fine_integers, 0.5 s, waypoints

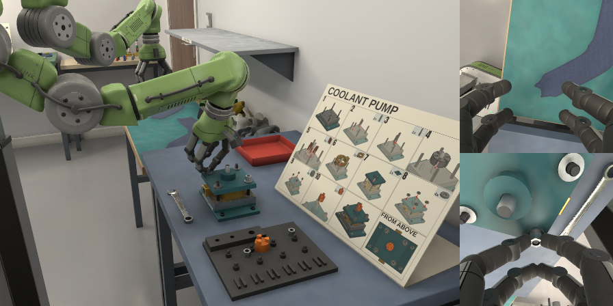R 427 -14 93, -22 30 -93, -82 -58 0, 7, tips 18 -12 145, 18 11 146, -18 6 143, -18 -5 143. L 296 561 170, 0 0 -100, 92 39 0, 55, tips 19 35 146, 18 -36 146, -18 -35 147, -18 35 146. Base. Camera 369 -899 481, 13 92 -38, 99 -14 -1
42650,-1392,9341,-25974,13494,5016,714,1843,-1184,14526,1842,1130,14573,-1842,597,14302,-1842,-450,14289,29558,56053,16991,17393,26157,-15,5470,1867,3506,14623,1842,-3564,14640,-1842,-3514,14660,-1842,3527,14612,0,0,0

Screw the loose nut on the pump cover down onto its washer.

44244,-1355,9305,-14350,24043,2792,0,1835,46,14047,1842,-934,13600,-1842,-707,13711,-1842,837,13703,29579,56016,17007,17449,26156,-51,5466,1871,3485,14619,1842,-3619,14630,-1842,-3489,14656,-1842,3538,14617,-10,19,2
